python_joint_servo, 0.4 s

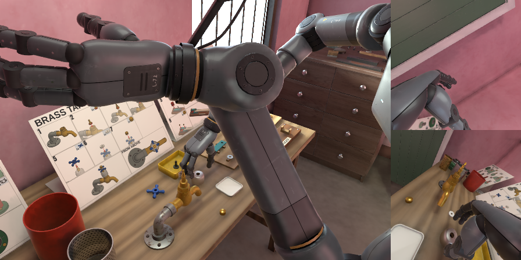R joints 39 69 -77 102 60 -19 7, 528 -225 58, 0 2 -100, 70 72 1, 59, tips 17 9 124, 27 85 125, 6 85 125, -13 40 66. L joints 26 13 -8 123 -33 -60 128, 622 245 624, 93 -33 17, -33 -94 -2, 96, tips 17 13 122, 29 -106 123, 6 -107 125, -18 -107 121. Torso joints 784. Base. Camera 408 544 721, 14 -82 -55, -98 -17 0
right.servo_j([0.674, 1.200, -1.349, 1.788, 1.040, -0.325, 0.125])
right.gripper.move(0.059)
right.move_thumb(0.017, 0.009, 0.124)
right.move_index(0.027, 0.085, 0.125)
right.move_middle(0.006, 0.085, 0.125)
right.move_ring(-0.013, 0.040, 0.066)
left.servo_j([0.449, 0.230, -0.137, 2.143, -0.581, -1.047, 2.233])
left.gripper.move(0.096)
left.move_thumb(0.017, 0.013, 0.122)
left.move_index(0.029, -0.106, 0.123)
left.move_middle(0.006, -0.107, 0.125)
left.move_ring(-0.018, -0.107, 0.121)
torso.move(0.784)
base.move(0.000, 0.000, 0.000)

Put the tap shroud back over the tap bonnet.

right.servo_j([0.684, 1.187, -1.363, 1.773, 1.062, -0.324, 0.096])
right.gripper.move(0.060)
right.move_index(0.027, 0.084, 0.125)
right.move_ring(-0.013, 0.040, 0.067)
left.servo_j([0.447, 0.230, -0.137, 2.143, -0.581, -1.045, 2.233])
